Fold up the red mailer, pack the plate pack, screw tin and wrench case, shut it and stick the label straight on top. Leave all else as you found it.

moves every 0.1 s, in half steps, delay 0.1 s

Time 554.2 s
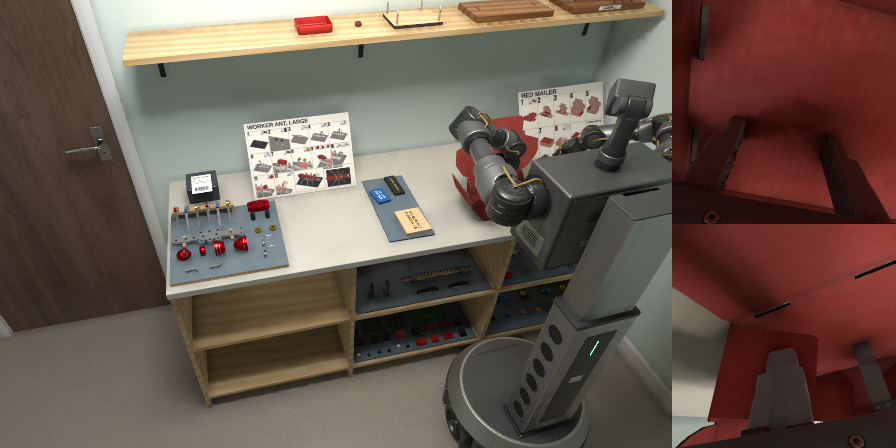C542 R688800645435576503496500400000e788723623 L655810621500600500597500524060e608707601

R472504504501520497500
R476504506499516498500
R483504507499512498500
R488504507499510498500
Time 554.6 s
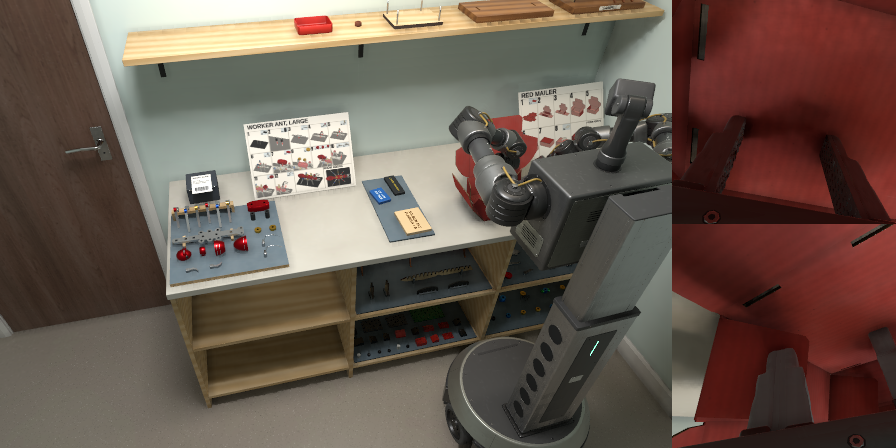C542 R684800646437577510485500401000e785724625 L655810621500600500597500524060e608707601

hold
R497502504
hold
hold
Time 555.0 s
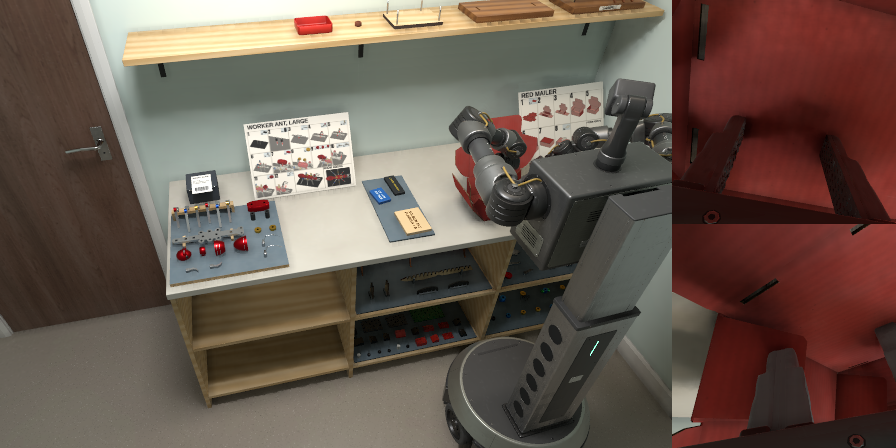C542 R683800646438577512481500402000e783725625 L655810621500600500597500524060e608707601

hold
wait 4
R497504504
hold
hold
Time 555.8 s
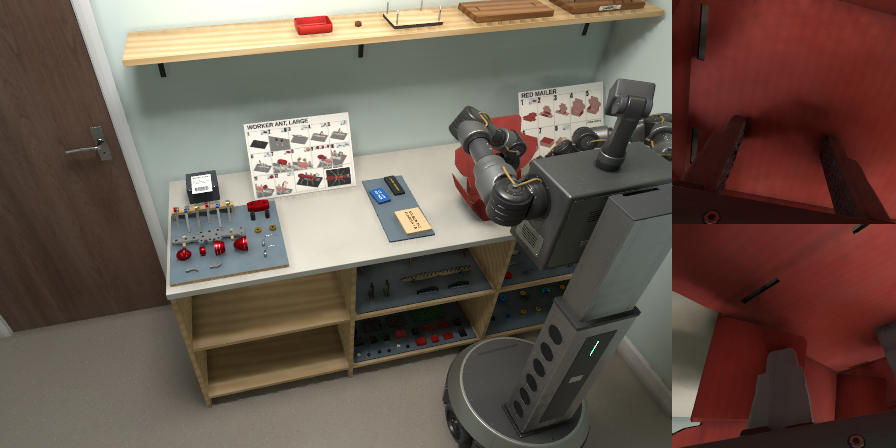C542 R682800646438577512481500402000e783725625 L655810621500600500597500524060e608707601

hold
R505502502500496500500
R512502500501490502500e510490497
R522500502499482503500
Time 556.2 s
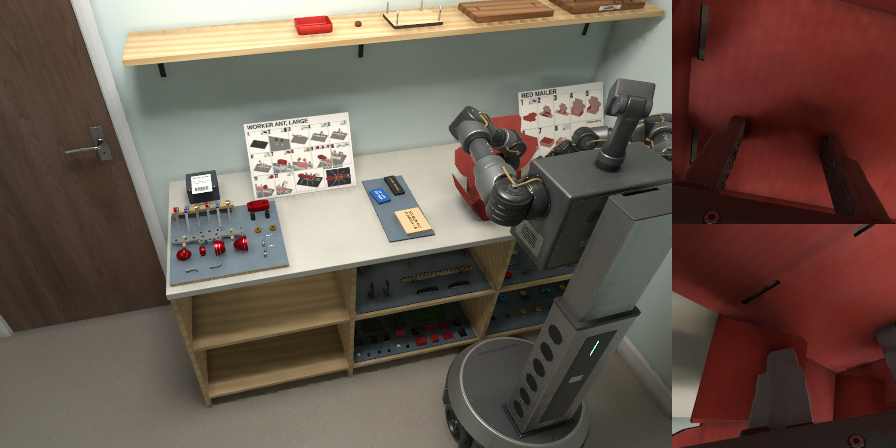C542 R683800646437577511483500401000e783725625 L655810621500600500597500524060e608707601

R529498502500476504500
R536498503500472504500
R541502505500470504500
R548504503500470504500
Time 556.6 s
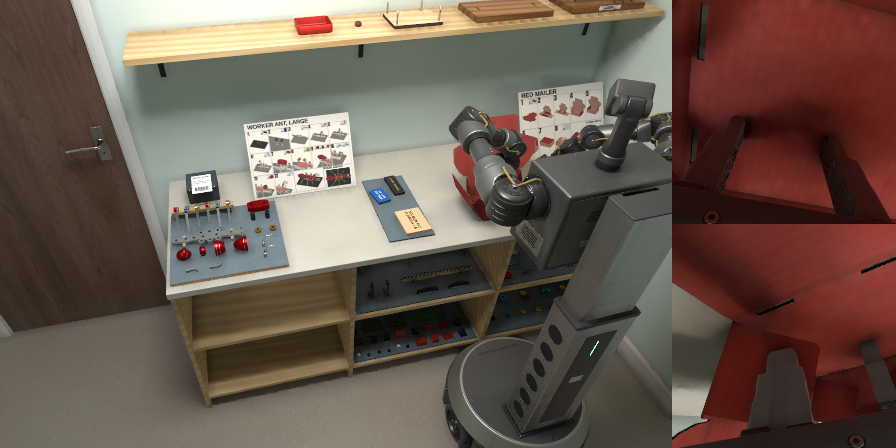C542 R690800646434575500501500400000e788722623 L655810621500600500597500524060e608707601

R552504499499476503500
R554502495501482502500
R555500492504486498500
R555500483505490497500
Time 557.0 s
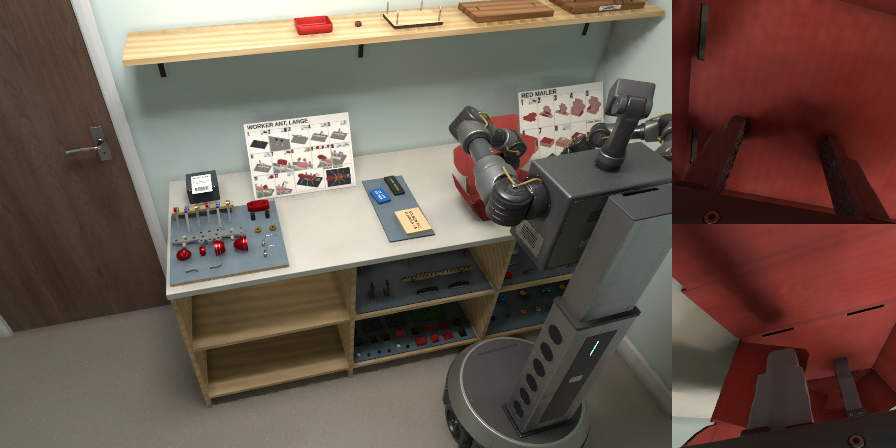C542 R701800645434574490517502402000e793721620 L655810621500600500597500524060e608707601

R554502475507496496500
R557502466511500496500
R556502460514500497500
R550502454517500498500
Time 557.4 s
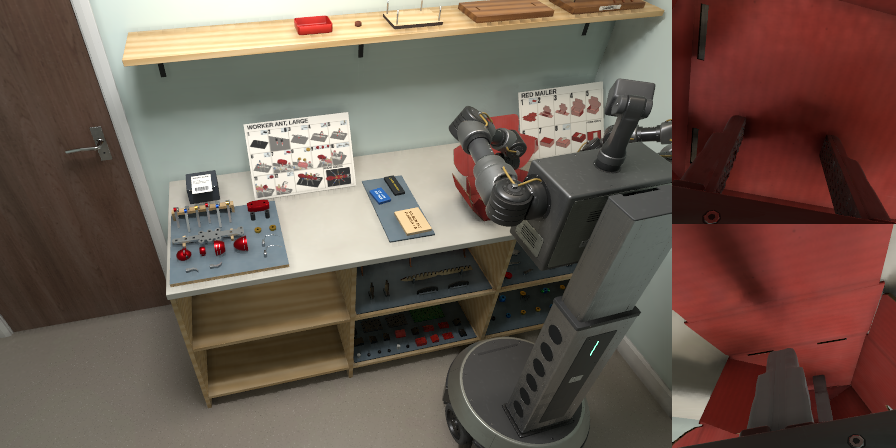C542 R713800639436577493520508402000e803719613 L655810621500600500597500524060e608707601

R544504451520500498500e556492444
R536508446521498497500
R528512443520498498500
R517514440516498500500
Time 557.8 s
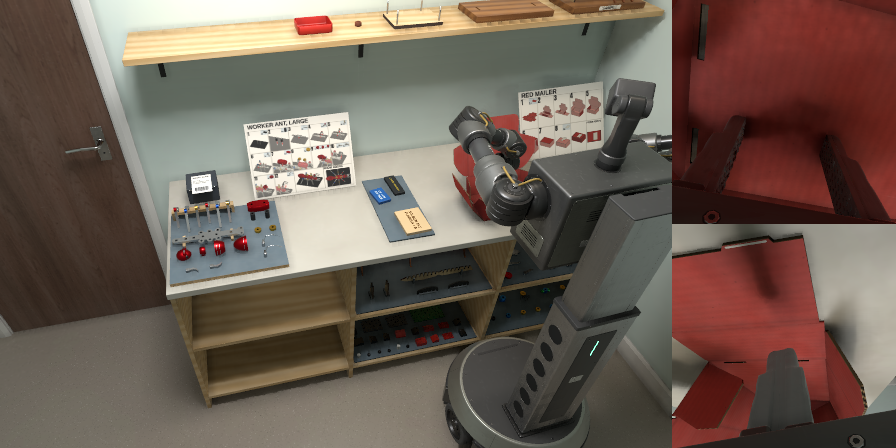C542 R721801627437578504521522405000e814718602 L655810621500600500597500524060e608706601

R507514442512498500500
R492514445509500500500
R481516449504500500500
R472516461
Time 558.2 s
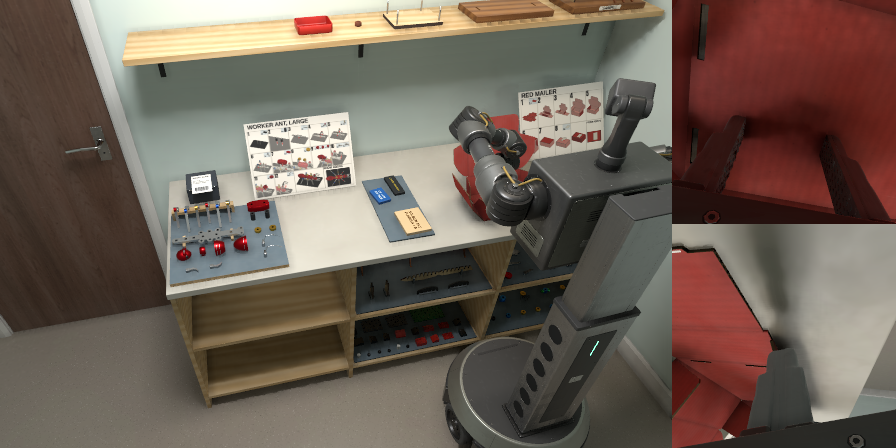C542 R722804615437577511521530407000e820720594 L655810621500600500597500524060e608706601

R467518473
R469516485
R476512493
R485506497
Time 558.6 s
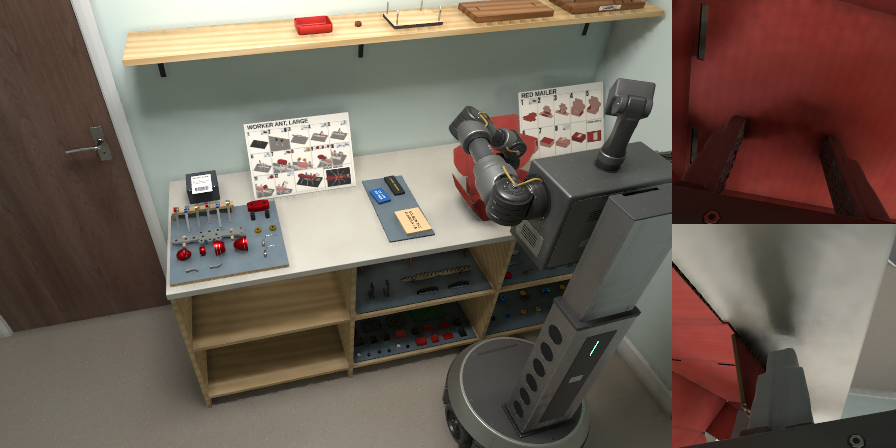C542 R715807609437577510522530407000e816725599 L655810621500600500597500524060e608706601

hold
hold
hold
R499500507
R497498511
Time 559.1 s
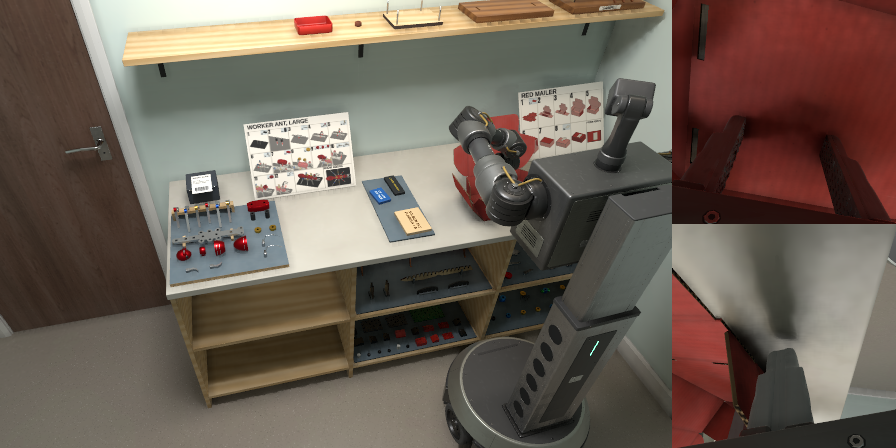C542 R714807609437577510522530407000e815725599 L655810621500600500597500524060e608706601

R495496516e492492511
R494494522
R492494527499500498500
R489492529498500496500
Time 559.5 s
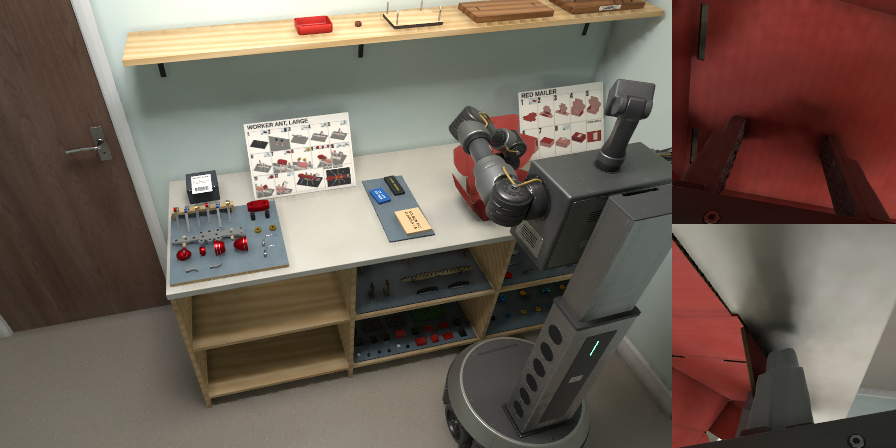C542 R713806613437577510522530407000e813724602 L655810621500600500597500524060e608707601

R488492532497500495500
R489492529497500495500
R490494528494502494500
R489494526494502494500
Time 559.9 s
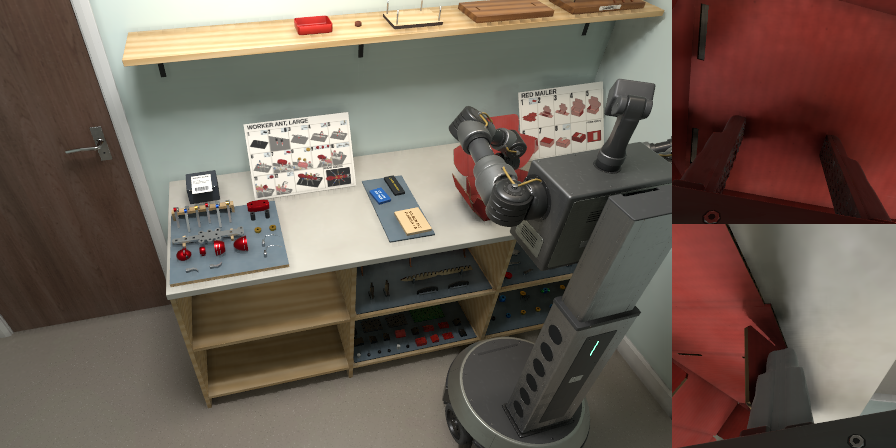C542 R711804618440579509523528407000e811722605 L655810621500600500597500524060e608707601

R487494526496502493500
R484492525496502493500
R481492524494502494500
R479494521494500494500
